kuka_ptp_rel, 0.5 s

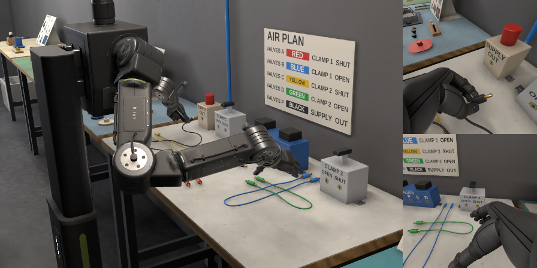R joints -36 40 37 115 87 -58 7, 360 -380 153, 11 63 -76, 99 -17 0, 81, tips 13 -10 103, 18 89 104, 3 90 105, -11 90 102, -24 88 86. L joints 40 73 -76 111 22 -64 160, 472 389 79, 52 -26 -81, -11 -96 24, 7, tips 11 -28 104, 21 -47 106, 6 -48 105, -9 -35 47, -18 -35 43. Torso joints 860. Base. Camera -376 -1428 688, 42 85 -32, 89 -46 -5

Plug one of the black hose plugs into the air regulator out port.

L: PTP_REL {A1 8.78, A2 -5.65, A3 -1.46, A4 -19.87, A5 23.44, A6 -6.82, A7 -23.25}
L: GRIP(0.0)
